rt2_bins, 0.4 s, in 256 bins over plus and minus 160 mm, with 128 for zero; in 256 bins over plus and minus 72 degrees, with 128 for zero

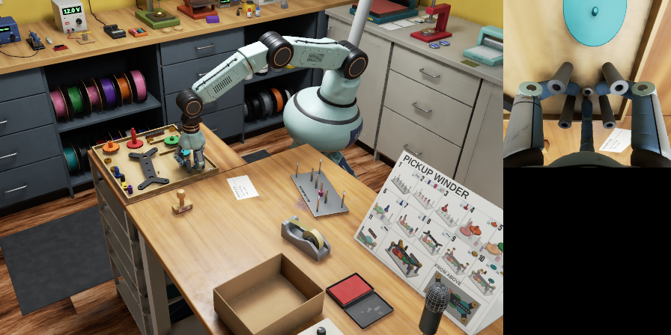R -366 -596 813, 0 0 -100, 84 54 0, 25, tips 0 -21 132, 18 10 133, -18 10 133. Base. Camera 546 -1802 1824, -40 72 -56, 87 49 1

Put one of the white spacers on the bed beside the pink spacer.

0 129 128 126 128 128 128 209 128 128 128 128 128 128 128 128 128 128 128 128
